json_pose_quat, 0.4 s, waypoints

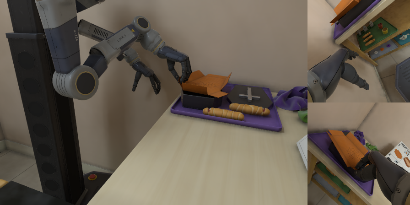R 385 83 878, 22 1 -97, 97 6 22, 0, tips 16 41 124, 21 53 125, 4 52 125, -12 50 120, -28 51 109. L 208 260 762, 0 0 -100, -100 9 0, 96, tips 15 12 123, 21 -106 124, 4 -106 125, -13 -107 122, -28 -104 102. Base. Camera 423 -705 1102, -16 91 -38, 98 18 2
{"right": {"position": [0.385, 0.083, 0.878], "rotation": [0.077, 0.680, 0.725, 0.081], "gripper": 0.000, "thumb": [0.016, 0.041, 0.124], "index": [0.021, 0.053, 0.125], "middle": [0.004, 0.052, 0.125], "ring": [-0.012, 0.050, 0.120], "little": [-0.028, 0.051, 0.109]}, "left": {"position": [0.208, 0.260, 0.762], "rotation": [0.001, 0.676, -0.737, -0.001], "gripper": 0.096, "thumb": [0.015, 0.012, 0.123], "index": [0.021, -0.106, 0.124], "middle": [0.004, -0.106, 0.125], "ring": [-0.013, -0.107, 0.122], "little": [-0.028, -0.104, 0.102]}, "base": [0.000, 0.000, 0.000]}

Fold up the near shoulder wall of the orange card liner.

{"right": {"position": [0.392, 0.084, 0.878], "rotation": [-0.016, 0.684, 0.729, -0.014], "thumb": [0.017, 0.059, 0.117], "index": [0.020, 0.043, 0.121], "middle": [0.005, 0.049, 0.123], "ring": [-0.011, 0.047, 0.119]}}
